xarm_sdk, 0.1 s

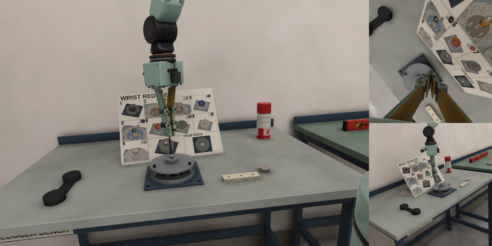R 424 -560 147, 0 0 -100, -69 -72 0, 4. Base. Camera 428 221 367, -8 -97 -25, -99 9 -6
arm.set_servo_cartesian([423.7, -560.1, 147.0, -180.0, 0.4, -43.5])
arm.set_gripper_position(17)
base.move(0.0, 0.0, 0.0)

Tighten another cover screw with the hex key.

arm.set_servo_cartesian([423.4, -559.9, 147.0, -179.8, 0.1, -43.5])
arm.set_gripper_position(0)
base.move(-0.2, 0.0, 0.0)
